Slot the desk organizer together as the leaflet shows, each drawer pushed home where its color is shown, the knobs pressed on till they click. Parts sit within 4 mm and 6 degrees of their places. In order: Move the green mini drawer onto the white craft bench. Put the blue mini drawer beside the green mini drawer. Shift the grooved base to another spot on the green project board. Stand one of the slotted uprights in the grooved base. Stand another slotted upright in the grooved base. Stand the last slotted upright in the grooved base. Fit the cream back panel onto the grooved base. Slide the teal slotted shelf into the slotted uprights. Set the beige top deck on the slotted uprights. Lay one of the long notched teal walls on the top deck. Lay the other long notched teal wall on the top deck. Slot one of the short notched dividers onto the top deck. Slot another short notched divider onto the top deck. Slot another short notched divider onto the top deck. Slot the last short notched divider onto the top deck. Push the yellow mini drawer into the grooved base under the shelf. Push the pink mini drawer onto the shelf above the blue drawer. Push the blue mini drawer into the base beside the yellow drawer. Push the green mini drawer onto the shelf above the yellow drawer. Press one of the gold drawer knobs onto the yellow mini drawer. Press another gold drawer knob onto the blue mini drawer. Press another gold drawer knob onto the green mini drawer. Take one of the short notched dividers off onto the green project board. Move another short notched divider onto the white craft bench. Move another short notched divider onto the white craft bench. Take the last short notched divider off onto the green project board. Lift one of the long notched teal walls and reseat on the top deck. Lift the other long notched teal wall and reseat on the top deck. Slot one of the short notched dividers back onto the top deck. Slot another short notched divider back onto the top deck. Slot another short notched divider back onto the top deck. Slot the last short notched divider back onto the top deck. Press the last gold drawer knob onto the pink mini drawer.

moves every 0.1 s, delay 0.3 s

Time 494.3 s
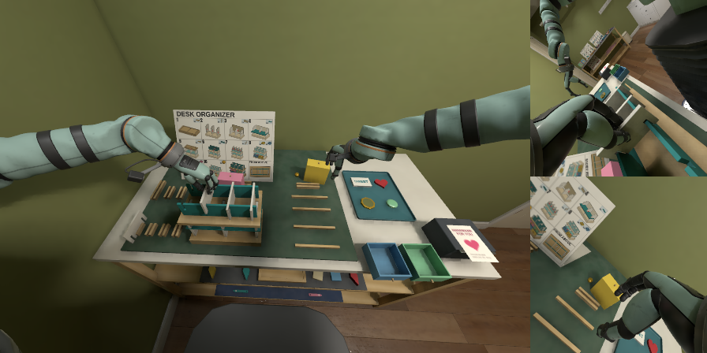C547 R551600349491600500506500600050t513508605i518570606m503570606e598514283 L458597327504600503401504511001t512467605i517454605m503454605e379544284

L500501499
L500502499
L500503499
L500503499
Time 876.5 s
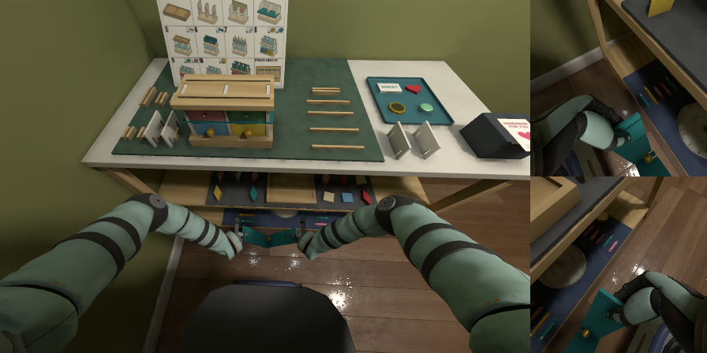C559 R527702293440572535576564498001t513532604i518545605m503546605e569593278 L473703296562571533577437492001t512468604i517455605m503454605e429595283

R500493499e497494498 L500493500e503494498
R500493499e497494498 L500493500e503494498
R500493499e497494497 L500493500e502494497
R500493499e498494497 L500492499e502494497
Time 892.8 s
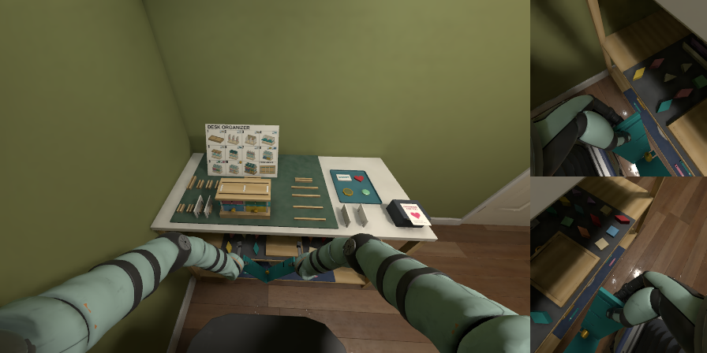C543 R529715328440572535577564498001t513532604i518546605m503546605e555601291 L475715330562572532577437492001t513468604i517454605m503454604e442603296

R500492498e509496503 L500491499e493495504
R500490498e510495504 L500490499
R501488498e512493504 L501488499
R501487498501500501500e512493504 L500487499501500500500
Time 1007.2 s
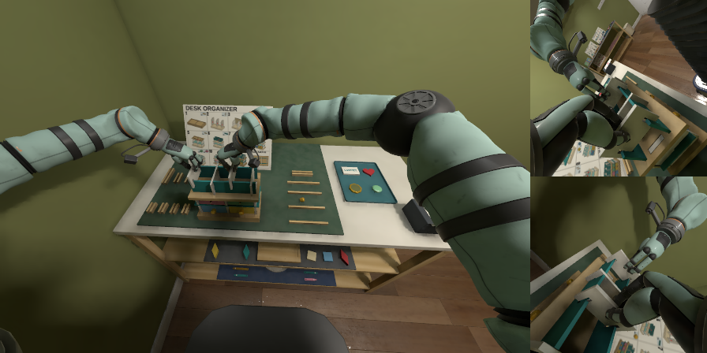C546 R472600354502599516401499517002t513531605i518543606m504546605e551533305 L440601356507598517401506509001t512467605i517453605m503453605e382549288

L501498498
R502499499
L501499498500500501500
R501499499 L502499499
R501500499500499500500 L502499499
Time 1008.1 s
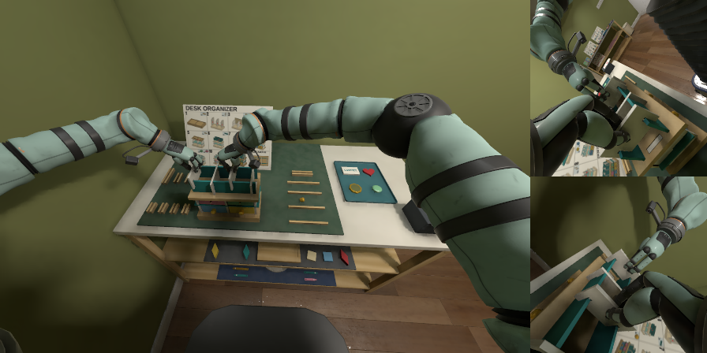C546 R472601354501599516401499516001t513531605i518544606m504546605e551535305 L440602356506598517401505509001t512467605i517453605m503453605e383549288

L501500499
R501501499 L501500499
R501502499 L501501499
R501503498 L501503498
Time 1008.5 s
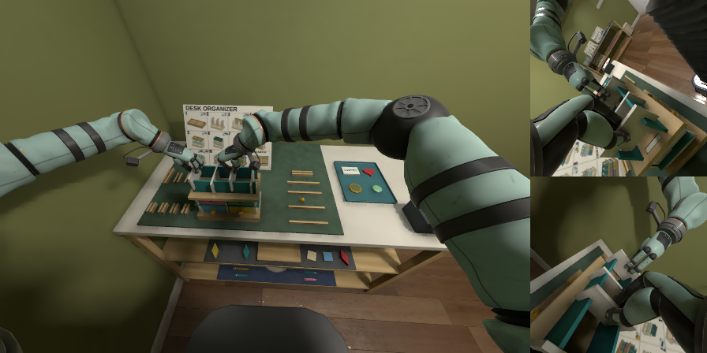C546 R472602354501599516401499516001t513531605i518544606m504546605e551535306 L440603356506598517401505509001t512467605i517453605m503453605e383549288

R501503498 L501503498
R501503499 L501502499
R501503499 L501502499
R501503498 L501503498
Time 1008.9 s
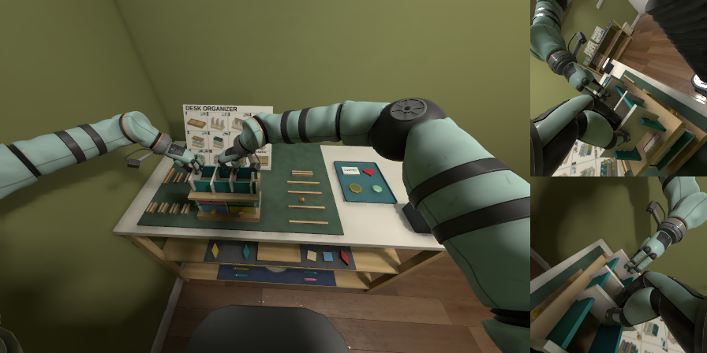C546 R472604354501599516401499516001t513531605i518544606m504546605e551536306 L440604356506598517401505509001t512467605i517453605m503453605e383550288

R501503498 L501503498
R501503498 L501502499
R501503499 L501502499
R502502499 L501502499
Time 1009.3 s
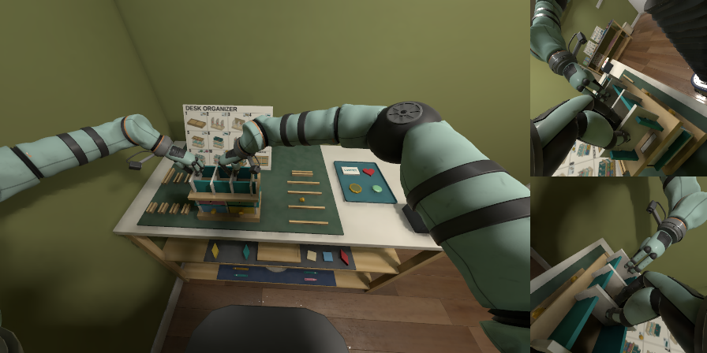C546 R471606354501599516401499516001t513531605i518544606m504546605e550538306 L440606356506598517401505509001t512467605i517453605m503453605e383551288

R501501499 L501501499
L502500499
R501500498 L502500499
R501500498 L501500498
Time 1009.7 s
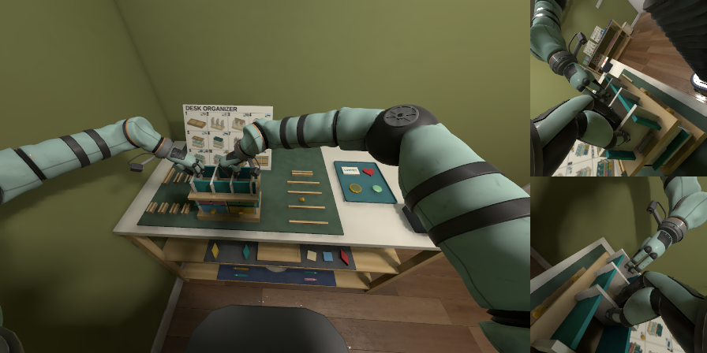C546 R472608354501599516401499516001t513531605i518544606m504546605e550539306 L440608356506598517401505509001t512467605i517453605m503453605e383552289

R501500498 L501500498t500486494i501509497
hold
R501500499 L501499499
Li499507497
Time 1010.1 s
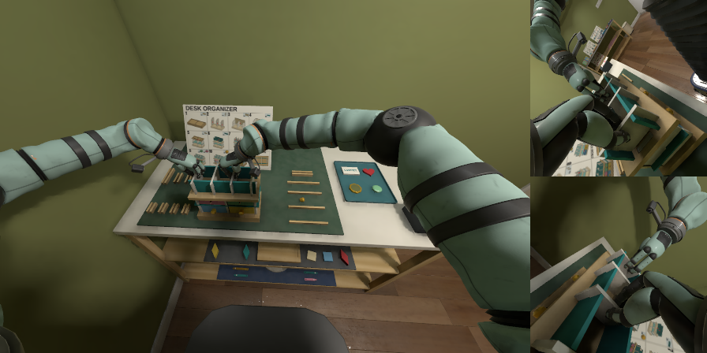C546 R471609354501599516401499516001t513531605i518544606m504546605e550539306 L440609356506598517401505509001t512467605i517454605m503453605e383552289

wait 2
Rt502513495i499494498m500497499 Lt500490497i499505498m500504498
Rt500504499i500498500m500499500 Lt500497499i500502499m500501499
Rt500499500i500501500m500501500 Lt500501500i501500500m500499500
Rt500499500i500501500m500502500 L501499499t500501500i501499500m500499500
Rt500498500i500502501m500502500 Lt500502500i500498500m500498500
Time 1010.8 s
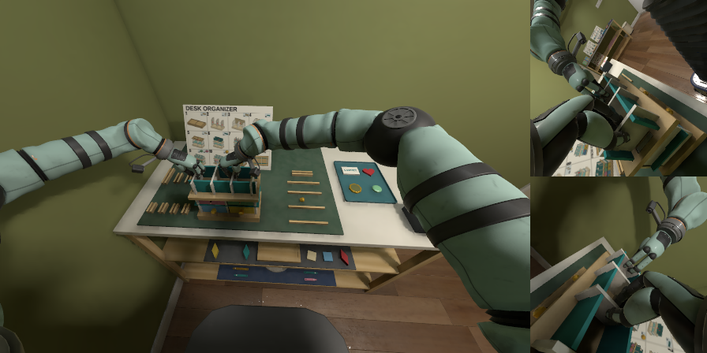C546 R471609354501599516401499516002t513531605i518544606m503546605e550540306 L440609356506598517401505509001t511467604i518453605m503453605e383552289

Rt500498500i500502501m500503500 Lt500502500i500497500m500497500
R501499498t500495500i499507500m500506500 Lt500506500i500494500m500494500
Rt500493500i499507499m500508500 Lt501507500i499493500m500494500
Rt500495500i500509499m500505500 Li499495500m501495500
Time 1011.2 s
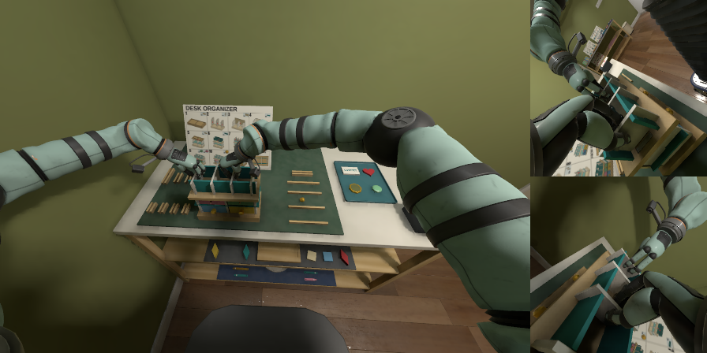C546 R471609354501599516401499516006t513529605i518546607m503548606e550540306 L440609356506598517401505509005t511470605i519452605m503452605e383553289

Rt500498500i500506499
hold
hold
Ri501500500
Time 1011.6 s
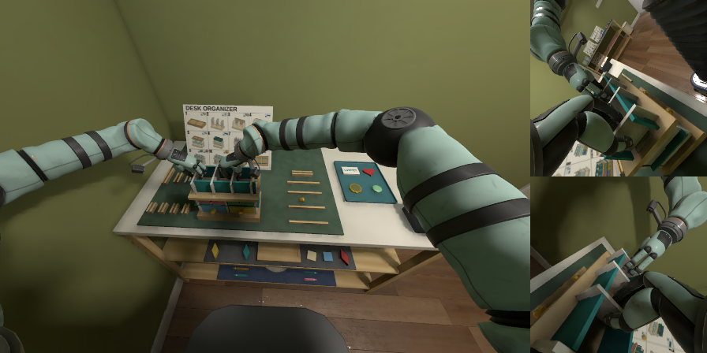C546 R471609354501599516401499516019t513523605i517553606m503555606e550540306 L440609356506598517401505509018t512476605i518445605m503445605e383552289

hold
Ri500499500
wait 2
R501496498 L502497499
R501494498 L502494499
R501490498 L501490498
R502486499 L501487498
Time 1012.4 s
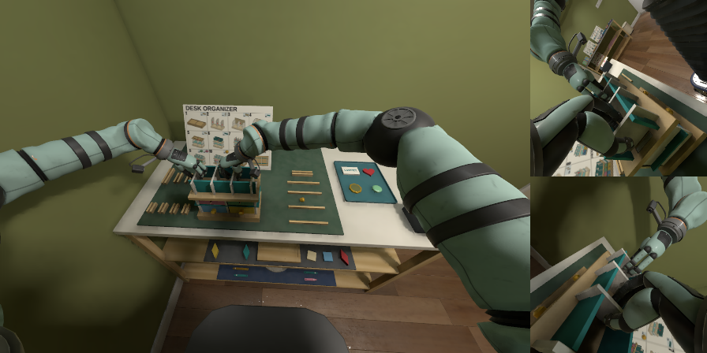C546 R471609354501599516401499516020t513522605i518555605m503555606e550540306 L440609356506598517401505509020t512477605i518444605m504444605e383552289

R504483499 L500484497500499500500
R506483499 L499482496
R511484498 L497484493500498500500
R519486498 L495487488500497500500
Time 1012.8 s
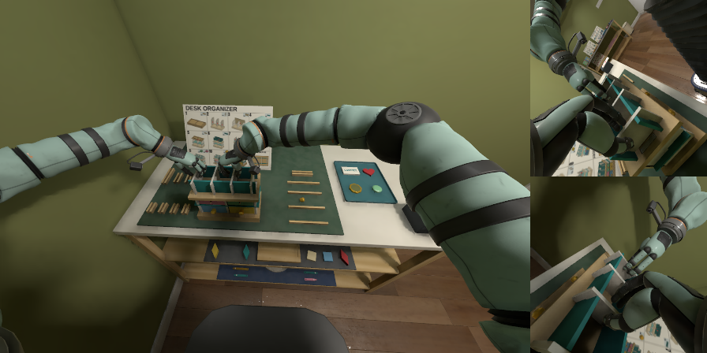C546 R472606354501599516401499516020t513522605i517555605m503555606e550537306 L440606356506598517401505509020t512477605i518444605m504444605e383551288

R527489497 L493490483500495500500
R533492497 L490494480499494500500
R538494498 L489497478499493500500
R541496499 L489500477500493500500
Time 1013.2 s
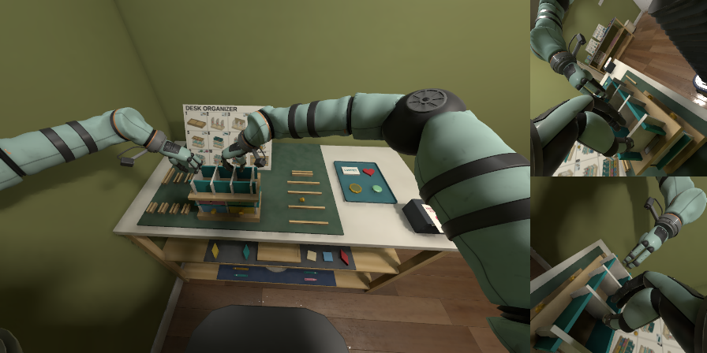C546 R475600354501599516401499516020t513523605i517555605m503555606e556532305 L439600354506598517400505506020t512477605i518444605m504444605e380547285

R542498498 L490503478500493500500
R542499498 L492505480499493500500
R542501498 L495508482499494500500
R542504499 L497512484500495500500
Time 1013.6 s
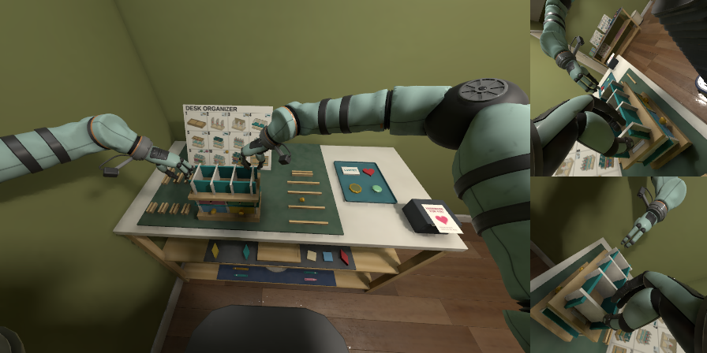C546 R492597354501599516401498517020t513523605i517555605m503555606e570529303 L433599344504598518400505495020t512477605i518444605m504444605e373544275

R541506499 L499514487500496500500
R541508499 L501515489499496500500
R541508499 L502516490500496500500
R539508498 L502515490500496500500e499501498
